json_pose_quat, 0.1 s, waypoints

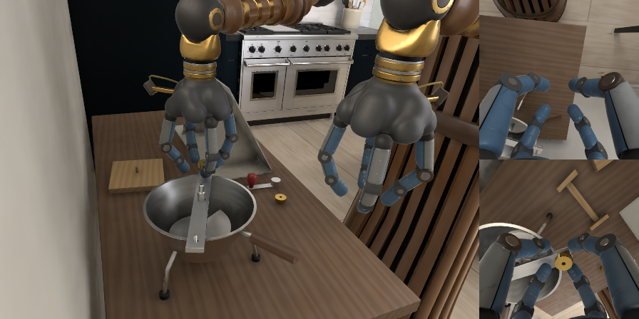R 610 -57 161, 0 0 -100, -100 3 0, 46, tips 0 -33 179, 33 0 179, 0 33 179, -32 0 179. L 437 221 218, 0 0 -100, -71 71 0, 49, tips 0 35 179, 34 0 179, 0 -34 179, -34 0 179. Camera 841 540 508, -42 -78 -47, -89 45 6
{"right": {"position": [0.610, -0.057, 0.161], "rotation": [0.002, 0.695, -0.719, -0.001], "gripper": 0.046, "thumb": [0.000, -0.033, 0.179], "index": [0.033, 0.000, 0.179], "middle": [0.000, 0.033, 0.179], "ring": [-0.032, 0.000, 0.179]}, "left": {"position": [0.437, 0.221, 0.218], "rotation": [0.001, 0.383, -0.924, 0.000], "gripper": 0.049, "thumb": [0.000, 0.035, 0.179], "index": [0.034, 0.000, 0.179], "middle": [0.000, -0.034, 0.179], "ring": [-0.034, 0.000, 0.179]}}

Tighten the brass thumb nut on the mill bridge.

{"right": {"position": [0.608, -0.056, 0.162], "thumb": [0.000, -0.032, 0.178], "index": [0.033, -0.001, 0.178], "middle": [0.000, 0.032, 0.179], "ring": [-0.032, 0.000, 0.178]}, "left": {"position": [0.438, 0.222, 0.217], "ring": [-0.035, 0.000, 0.179]}}
